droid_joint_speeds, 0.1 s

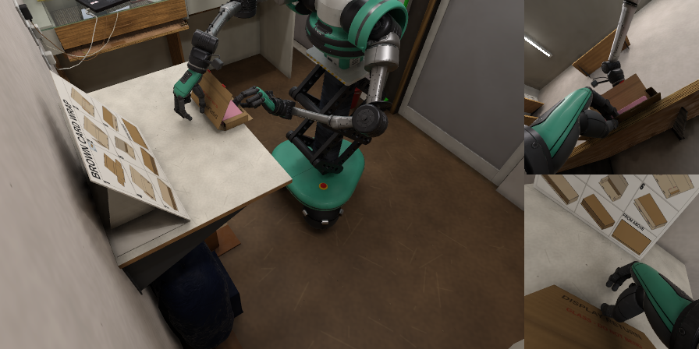R joints 102 -2 -90 44 74 -64 50, 679 78 981, -8 13 -99, 100 5 -7, 32, tips 15 22 125, 24 69 125, 6 69 125, -10 40 66, -21 39 60. L joints 47 41 -84 108 -84 -80 115, 524 76 951, 100 -7 -7, -7 -1 -100, 0, tips 14 -42 124, 23 -53 126, 5 -53 125, -10 -43 56, -22 -41 51. Torso joints 229. Base. Camera 934 932 1694, -33 -55 -77, -86 52 -1

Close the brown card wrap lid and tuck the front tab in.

[-0.01, -0.01, 0.00, -0.02, 0.00, 0.01, -0.01, 0.58, 0.000, 0.000, 0.000, 0.000, 0.000, 0.000, 0.000, 0.000, 0.000, 0.000, 0.000, 0.000, 0.000, 0.000, 0.000, 0.00, 0.00, 0.00, 0.00, 0.00, 0.00, -0.01, 1.00, 0.000, 0.000, 0.000, 0.000, 0.000, 0.000, 0.000, 0.000, 0.000, 0.000, 0.000, 0.000, 0.000, 0.000, 0.000, 0.000, 0.000, 0.000, 0.00]
